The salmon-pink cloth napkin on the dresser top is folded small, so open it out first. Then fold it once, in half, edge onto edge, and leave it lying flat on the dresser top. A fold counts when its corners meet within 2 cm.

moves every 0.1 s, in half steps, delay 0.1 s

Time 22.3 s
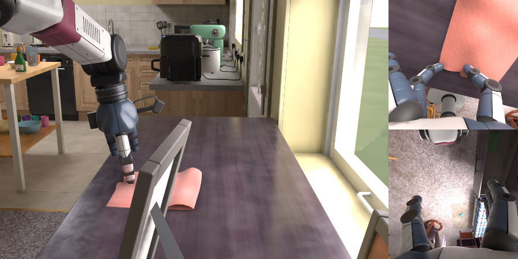C516 R311538296500600500600500496126t500425645i523574647m500574647r477574647e250463344 L465578444516599501522497402037t500528645i523397629m500474647r477397629e433492373

L502502493t500495500m500506500
L502502493t500495500m500506500
L502502493t500495500m500506500
L502502493t500495500m500506500
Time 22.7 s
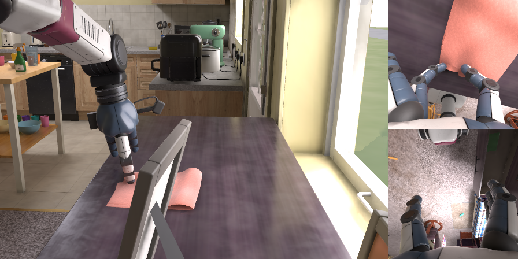C516 R311538296500600500600500496126t500425645i523574647m500574647r477574647e250463344 L466578443516599501522498402026t500524645i523397629m500480647r477397629e432492372

L502502493t500495500m500506500
L504502492t500495500m500506499
L502502490t500495500m500507499
L501502492t500495500m500506500
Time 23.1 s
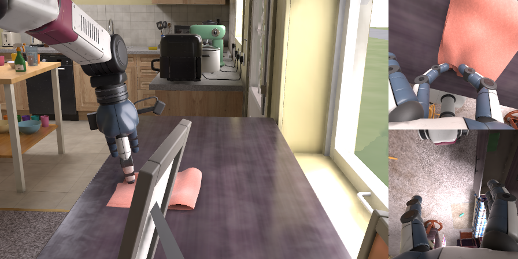C516 R311538296500600500600500496126t500425645i523574647m500574647r477574647e250463344 L466578441516599501522498402016t500519645i523397629m500485647r477397629e432491371

L502502493t500495500m500506500
Lt500495500m500506500
Lt500495500m500506499
L502502499t500495500m500506499
